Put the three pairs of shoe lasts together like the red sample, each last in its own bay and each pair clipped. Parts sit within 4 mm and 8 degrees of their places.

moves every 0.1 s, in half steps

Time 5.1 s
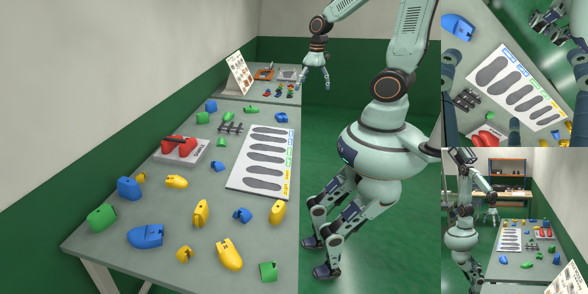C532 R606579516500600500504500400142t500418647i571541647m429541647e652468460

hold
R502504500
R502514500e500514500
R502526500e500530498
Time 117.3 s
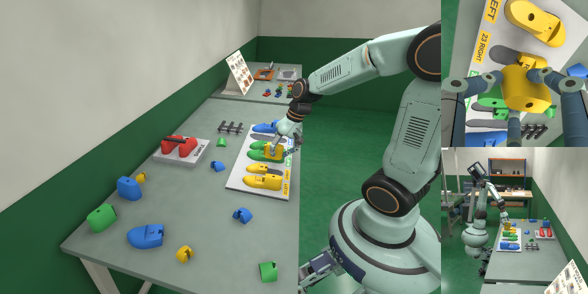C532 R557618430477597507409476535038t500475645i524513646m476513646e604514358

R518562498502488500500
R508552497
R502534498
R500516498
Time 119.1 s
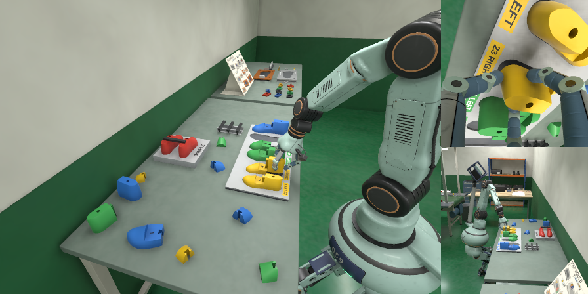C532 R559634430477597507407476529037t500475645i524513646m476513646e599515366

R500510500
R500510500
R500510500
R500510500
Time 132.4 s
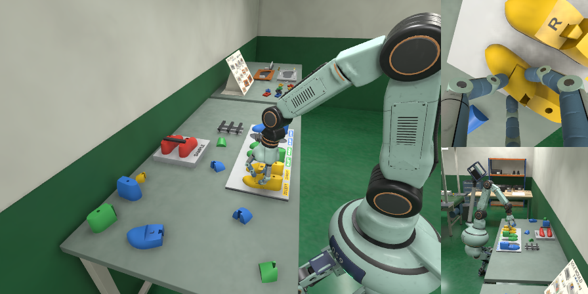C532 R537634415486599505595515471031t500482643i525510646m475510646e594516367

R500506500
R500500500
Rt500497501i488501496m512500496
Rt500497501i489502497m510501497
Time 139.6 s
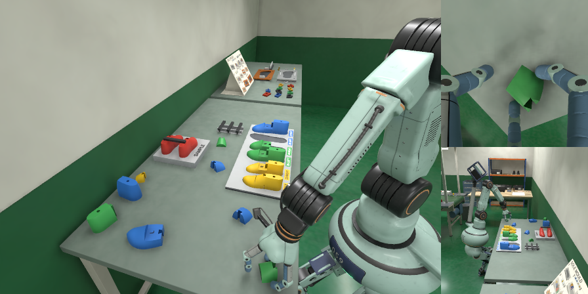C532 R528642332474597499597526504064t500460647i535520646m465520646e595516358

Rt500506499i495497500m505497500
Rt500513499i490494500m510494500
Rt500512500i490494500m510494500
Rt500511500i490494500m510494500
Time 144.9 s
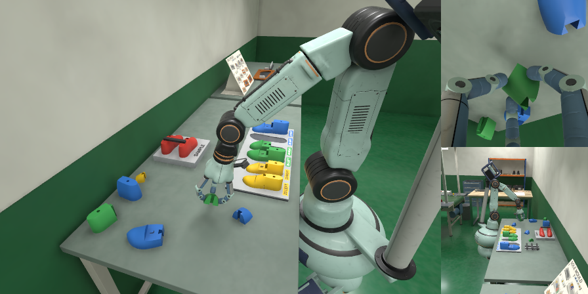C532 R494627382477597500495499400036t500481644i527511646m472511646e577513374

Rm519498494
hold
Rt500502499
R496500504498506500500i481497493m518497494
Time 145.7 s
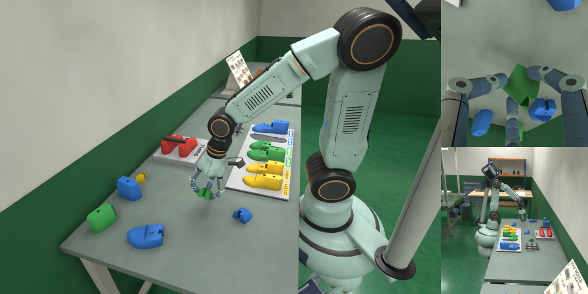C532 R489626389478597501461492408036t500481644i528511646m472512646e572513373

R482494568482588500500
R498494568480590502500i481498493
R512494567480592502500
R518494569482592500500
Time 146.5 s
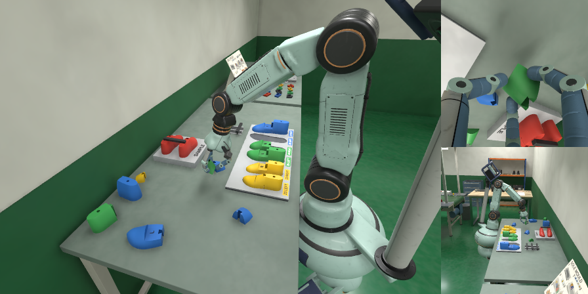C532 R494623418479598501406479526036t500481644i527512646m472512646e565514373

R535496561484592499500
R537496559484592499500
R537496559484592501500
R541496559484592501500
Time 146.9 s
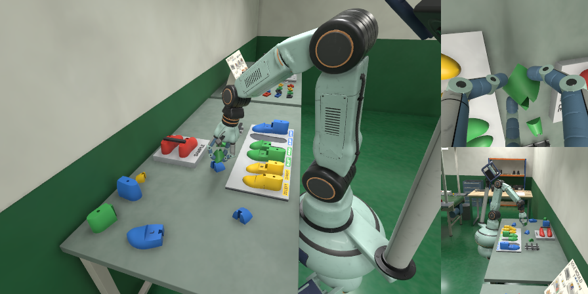C532 R502622431479598503446486583036t500481644i527512646m472512646e563514374

R543496554482590502500
R547496554484592501500
R549496552484592501500
R550496548484592501500
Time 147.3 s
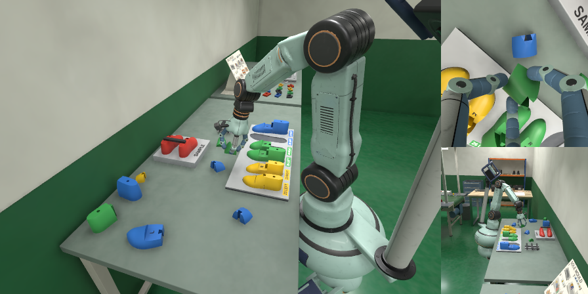C532 R512621443480598503513499599036t500481644i527512646m472512646e561515376

R552494548484592501500
R556494545484592501500
R556494543484592501500
R556494541484592501500
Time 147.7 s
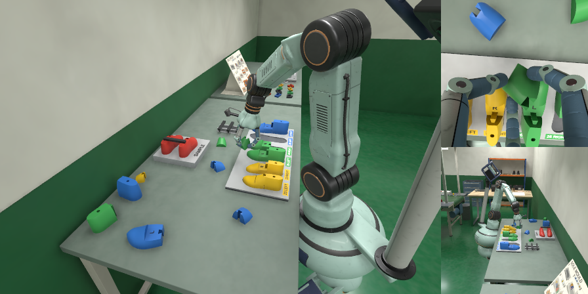C532 R524620453481598504574512567036t500481644i527512646m472512646e560515379

R560494539484594501500m519497493
R561496533484592501500
R563494527486590501500
R562500515486584501500
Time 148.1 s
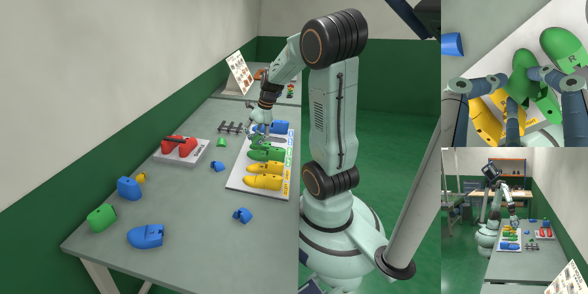C532 R538619460482598505598518502036t500481644i527512646m472512646e560515382

R554510499488568501500
R540520495492548501500
R522528494496526498500
R508524497500510498500i481498493
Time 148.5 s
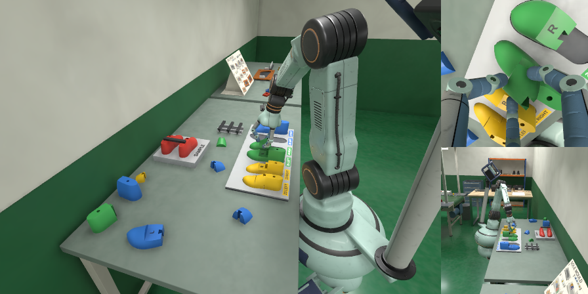C532 R546624460483598505594518471036t500481644i527512646m472512646e561515383

hold
hold
R500500500500500500500
hold
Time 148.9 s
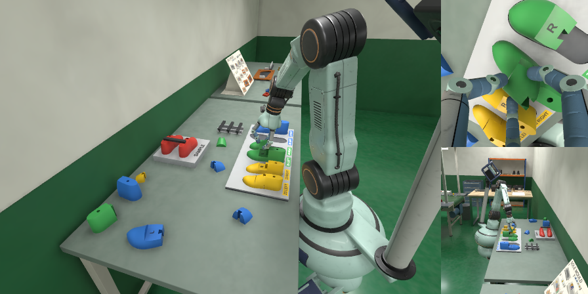C532 R546624459483598506594518470036t500481644i527512646m472512646e561515383

hold
R500500498
R500502498500498500500
hold
R500504498
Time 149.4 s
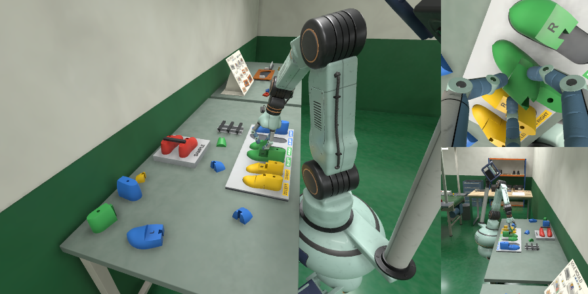C532 R546625459483598506594518471036t500481644i527512646m472512646e561515383

R500508498500498502500t500501500
R502510500
R502510500500500500500
R502510498
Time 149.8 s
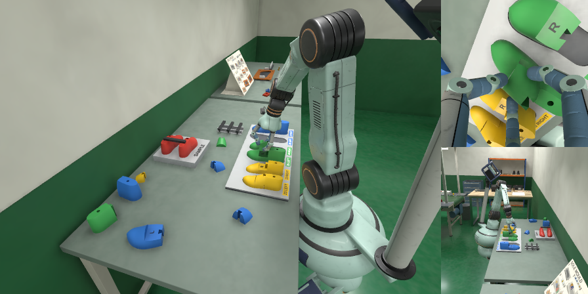C532 R546627459482598506594519472036t500481644i527512646m472512646e560515385

R502510498
R502510500
R502510500
R502512500
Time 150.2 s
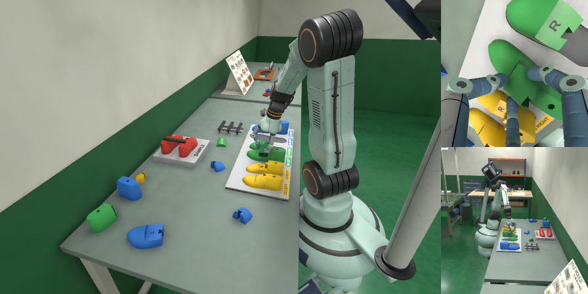C532 R547629459482598506594519472036t500481644i527512646m472512646e560515386

R502512500
R500510500
R500510500
R500510500
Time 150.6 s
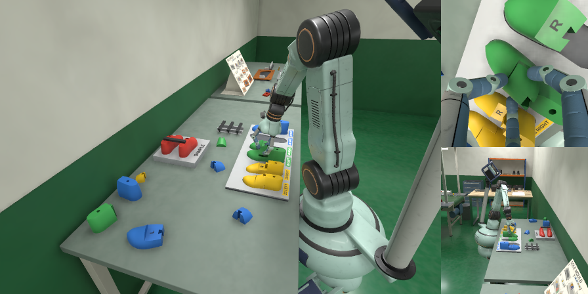C532 R547631459482598506594519472036t500481644i527512646m472512646e560515388

R500510500
R500510500
R500508500
R500506500
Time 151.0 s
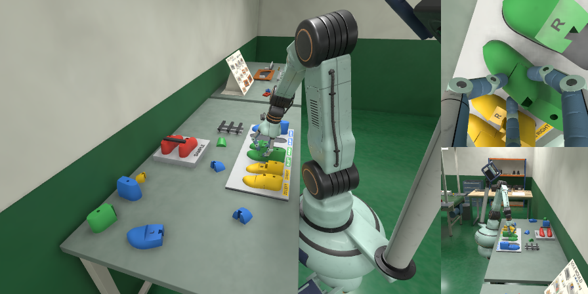C532 R547633459482598506594519472036t500481644i527512646m472512646e559515389

R500500500m519498494
Rt500497501i485499496m515500496
Rt500496501i487500496m513501496
Rt500497501i485499496m515499496
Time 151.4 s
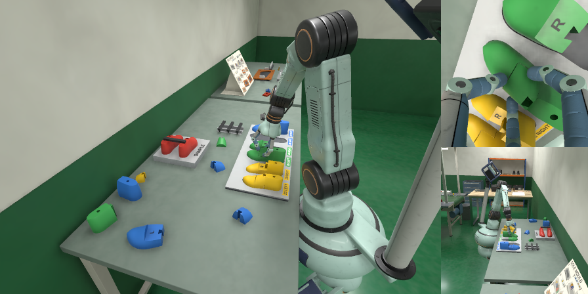C532 R547633459482598506594519472038t500479644i527512646m472512646e559515389

Rt500501499i488497496m512497496
Rt500503499i486496496m514496496
Rt500504498i485495495m515495495
Rt500504499i484495495m516495495
Rt500502499i485495495m515495495
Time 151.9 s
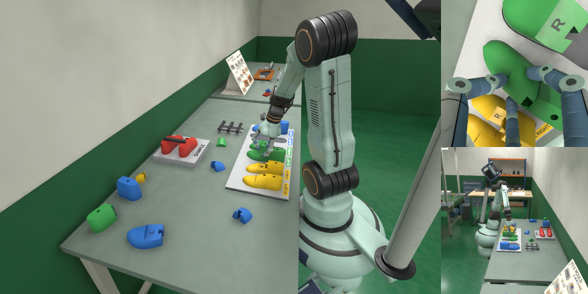C532 R547633459482598506594519472036t500481643i527511646m472511646e559515389

Rt500496501i491499497m509499497
Rt500487503i500504500m500504500
Rt500483503i505507501m495507501
Ri505507500m495507500
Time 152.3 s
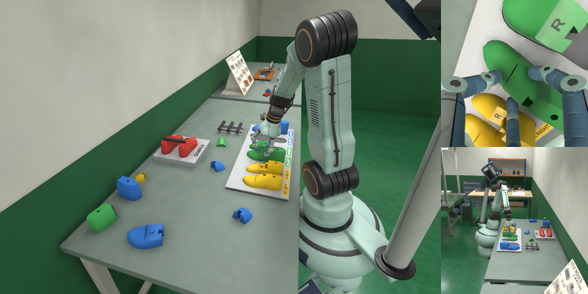C532 R547633459482598506594519472047t500470646i529514646m471514646e559515389

Ri505506500m496507500
Ri502503500m498503500
Rt500499500m500501500
R500496500
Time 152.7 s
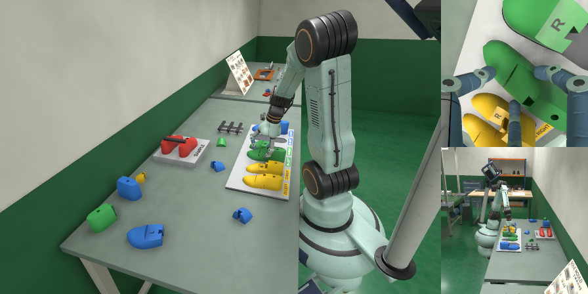C532 R547633459482598506594519472059t500463647i533519647m467519647e559515389

R500482500
R498466500502498500500
R490452503502490500500
R478452506504476498500t500499500
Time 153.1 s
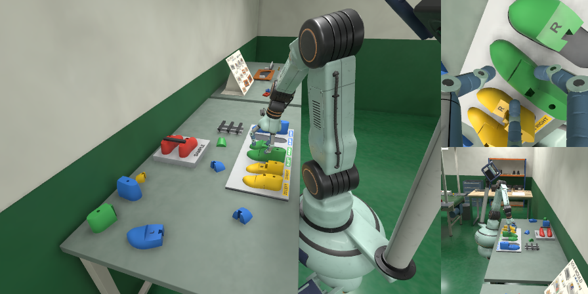C532 R546626459482598506595519475059t500463647i533519647m468519647e560515384

R461468507508454495500
R446486501509434493500m499500500
R438496483511420493500
R437500469511410493500t500499500i501500500
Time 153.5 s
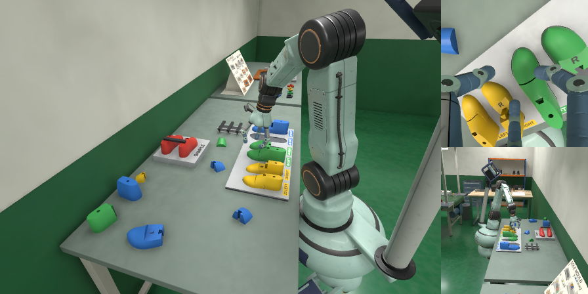C532 R535622458485599505597514521060t500462647i533519647m467519647e560515382

R440500459513408493500
R442500455511406493500t500499500m499501500
R445500451509408493500
R447500448509408493500t500499500i501501500m499501500
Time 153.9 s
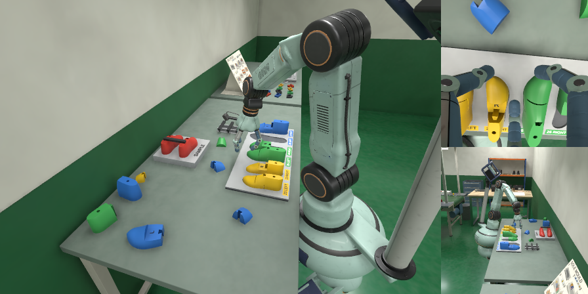C532 R522622448488599504559504580062t500461647i534519647m466520647e560515378

R451500446510408495500
R451498444508406495500t500499500i501501500m499500500
R449498446507408493500
R443498447507408493500t500499500i501501500m499501500
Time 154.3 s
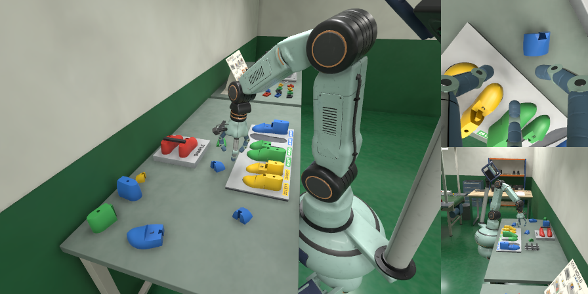C532 R511622436490599504492495600063t500460647i534520647m466520647e562515375

R435500449506408495500
R427500450504408496500t500499500i501501500m499501500
R421500451504408496500t500499500i501500500
R413500447504408496500m499500500
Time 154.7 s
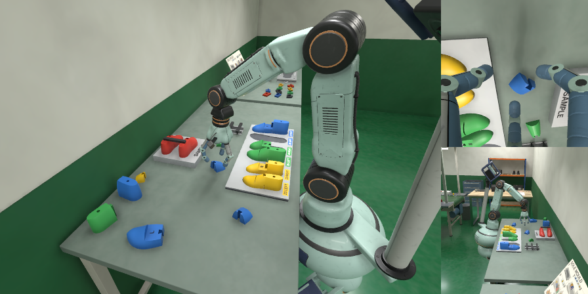C532 R496622425493600503429493570065t500459647i535521647m465521646e559515377

R405500442504408496500
R398502441504410496500
R396502439502416496500
R396500439500422496500
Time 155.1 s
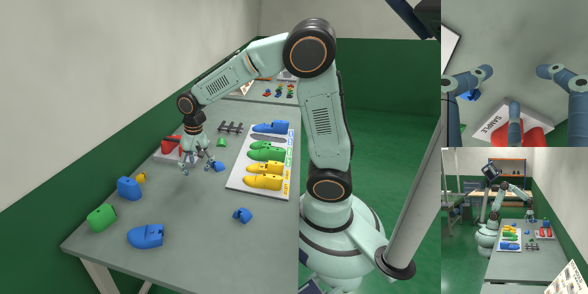C532 R474622412496600502401496509066t500459647i536520647m464521646e547519380

R394500439500428498500
R392500439500434498500
R392500439500440498500
R392502439500446500500
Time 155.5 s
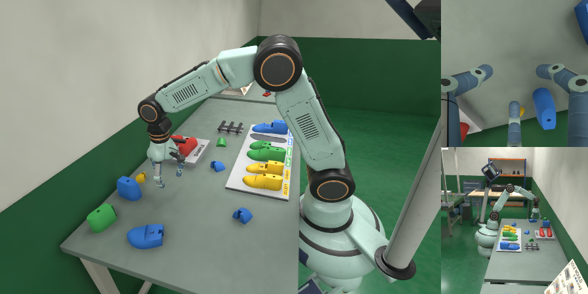C532 R451622398499600501409499459066t500459647i536520647m464521646e531527381

R394502441498452500500
R392500441498454498500
R391500443498458500500
R395504443498462500500
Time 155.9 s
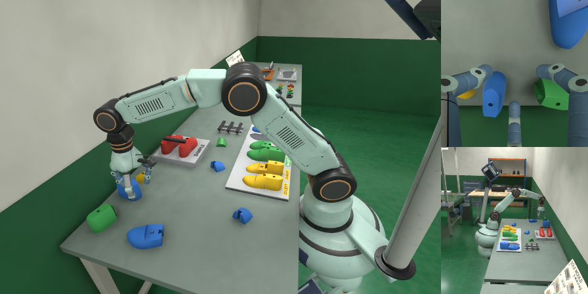C532 R428622385500600500429500430066t500459647i536520647m464521646e513542379

R405508446500468500500
R418512455500476502500
R441516469498484504500
R464518483498490504500
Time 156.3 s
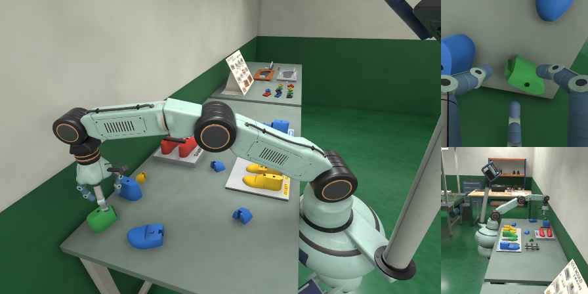C532 R410624375500600500445500417066t500459647i536520647m464521646e497564377

R484510495
hold
hold
R500500500
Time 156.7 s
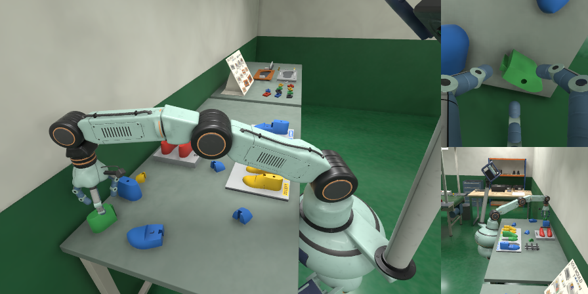C532 R408625374499600500446499416066t500459647i536520647m464521646e495568377

R500502500
R500510500
R500520500500500498500
R498538500
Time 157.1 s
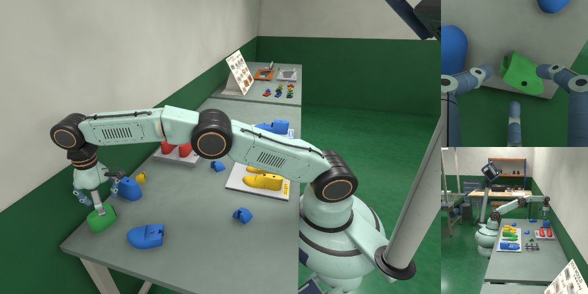C532 R408627374499600500446500416066t500459647i536520647m464521646e495568376

R498554500
R500556500
R500552500
R500540500
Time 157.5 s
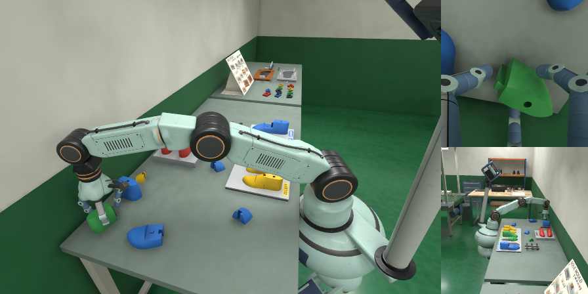C532 R408639374500600500446500416066t500459647i536520647m464521646e495570376

R500526500
R500512500500500500500
hold
hold
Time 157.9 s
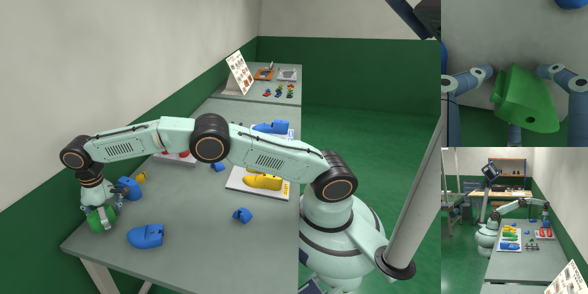C532 R408643374500600500446500416066t500459647i536520647m464521646e494571376

Rt500506500i495497500m505497500
Rt500512500i490494500m510494500
Rt500512500i490494500m510494500
Rt500512500i490494500m510494500
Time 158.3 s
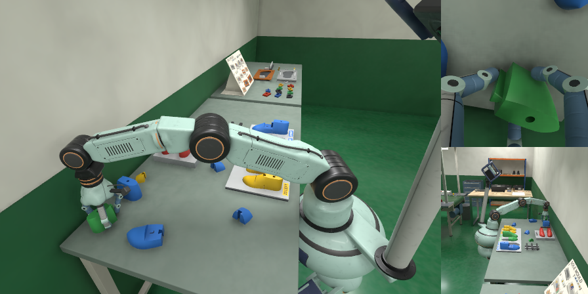C532 R408642374500600500446500416050t500468647i529517647m471517647e494571376

Rt500502499i496498499m503498499
Rt500507497i489494496m510494496
Rt500513494i482490492m517490492
Rt500514495i481490492m519490492
hold
Rm518491493
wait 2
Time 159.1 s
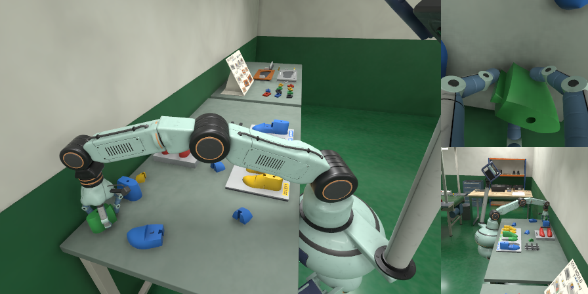C532 R408643374500600500446500416047t500469646i528516647m472515646e494571376

R500484500
R504468502500504500500
R515442509500516500500
R529422515500528500500
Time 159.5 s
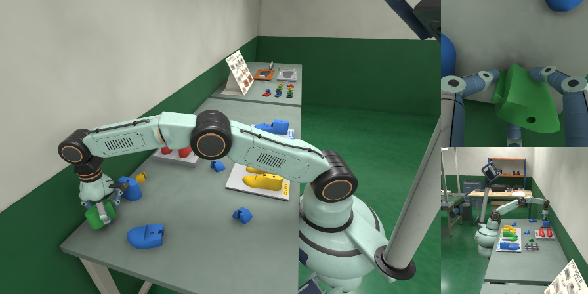C532 R409636375500600500442500419047t500470646i528516647m472515646e496567376

R544416524500544500500
R555430531500556498500
R563456537500566498500
R572478542500576500500
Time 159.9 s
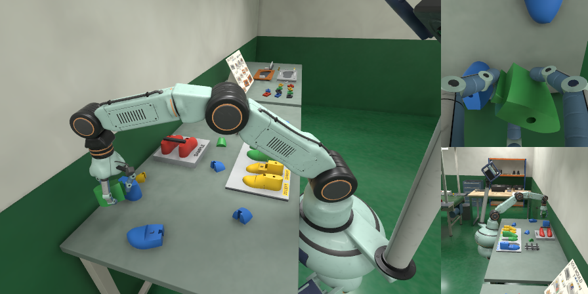C532 R421622381500600500414500448047t500470646i528516647m472515646e507549379

R580490545500584500500
R584498547500586498500m519492492
R584504547500586498500
R585510549500590498500
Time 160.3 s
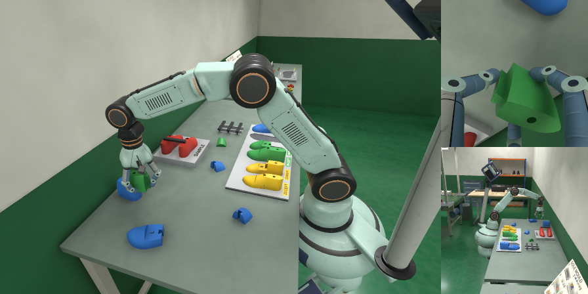C532 R439621391500600500401500511047t500470646i528515647m472516646e521534381

R585518549500590500500
R585526549502590500500
R584530547502588498500i481492492m518492493
R584532545500588498500
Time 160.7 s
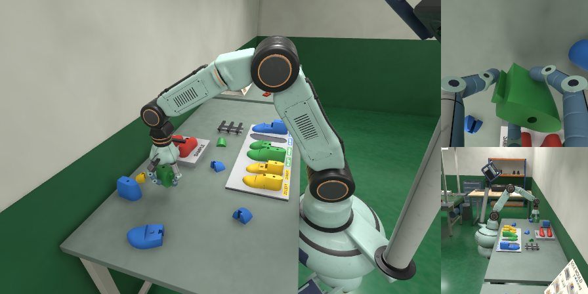C532 R457627402500600500430500572046t500470646i528515647m472516646e533526382

R584530545500588500500
R582530545502586500500
R570532540502572498500
R555534531500556498500
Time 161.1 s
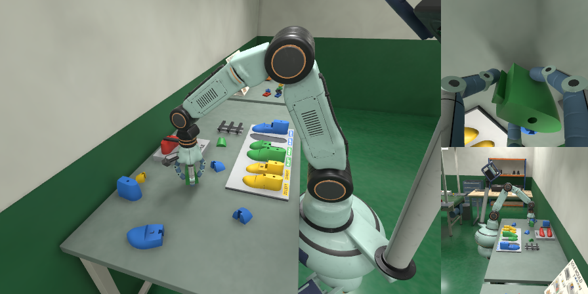C532 R474634412500600500486500599046t500470646i528515646m472516646e540522383

R536534521500536500500
R517528511502518500500i480493492
R506516503
hold
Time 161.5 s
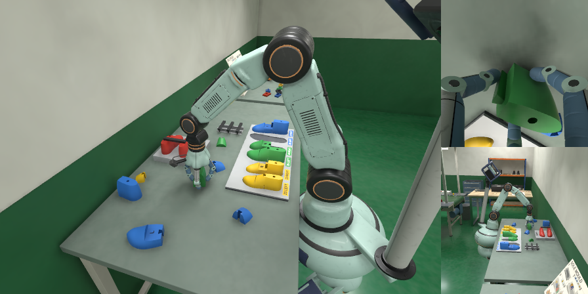C532 R479640415500600500504500600046t500471646i528516646m472516646e540522384

hold
hold
R500500500
R500502498
R500504498502500500500
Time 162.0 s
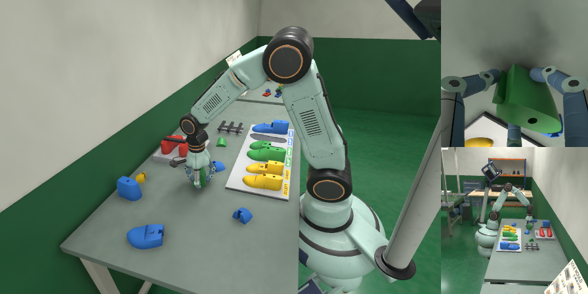C532 R479640414500600501504499600046t500471646i528516646m472516646e539522384

R500504498t500511496m520493493
R500506498
R500506498502500500500
R500506500
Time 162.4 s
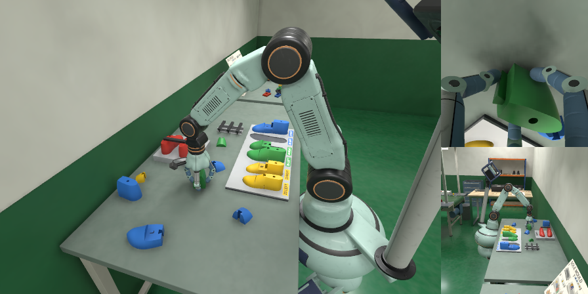C532 R479642414500600502504498600046t500471646i528516646m472516646e539523384

R502506500
R500504500
R500502500i479493492
R500502500
R500500500
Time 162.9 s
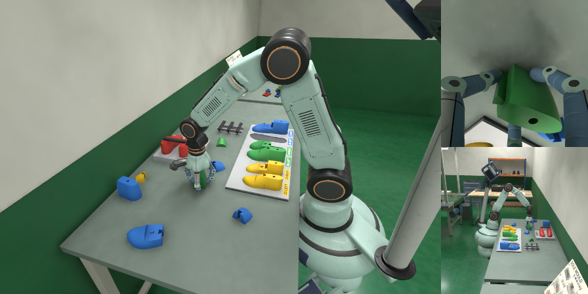C532 R480643414500600502504498600046t500471646i528516646m472516646e538523384

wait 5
Rt500509497i481493493m518493493
Rt500504498i490497497m509497497
Rt500499500i500500501m500500501
Rt500498500i502501500m498501500
Rt500496500i503502500m497502500
Rt500493500i505503499m495503499
Rt500493501i505503500
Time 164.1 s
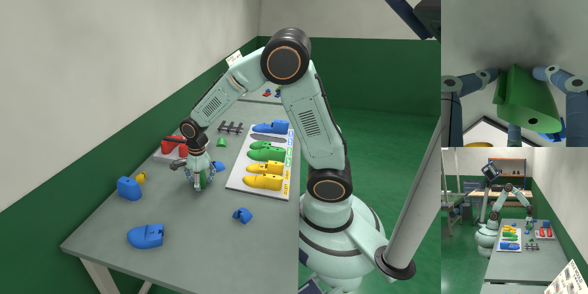C532 R480643414500600502504498600057t500465646i532519646m467519646e538523384

Ri502501500m498501500
hold
R500492500
R500476500
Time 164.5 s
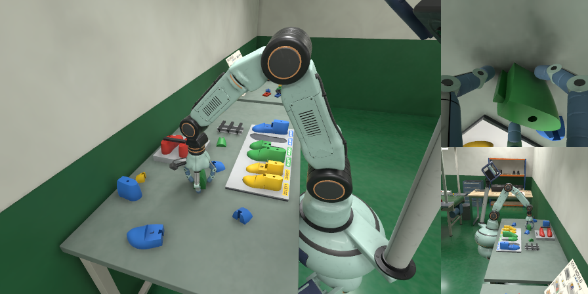C532 R479641414500600502504498600061t500462647i534519647m466519646e539523384

R500452500500498500500
R500426500500494500500t500499500
R500426504498472500500
R501450508494440499500t500499500i501501500m499500500
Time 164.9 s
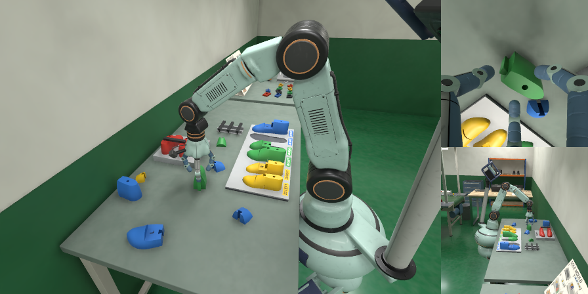C532 R480627415499600501487499599061t500461647i534519647m466519646e546519382

R499474510492418499500t500499500
R499490510494412501500t500499500m499501500
R501494510494410503500
R501496508492410503500t500499500
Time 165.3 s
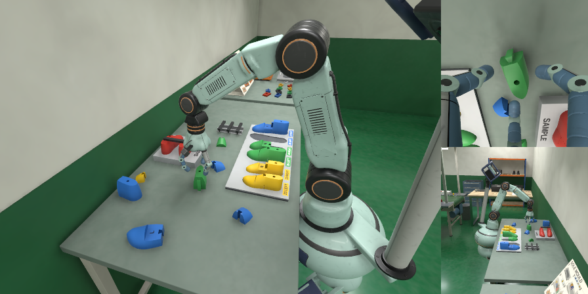C532 R480625416500600496428503570063t500460647i534520647m466520646e546519382

R501496510492410505500i501500500
R501496510493410507500t500499500m499500500
R499494510495412507500
R499494510495412508500
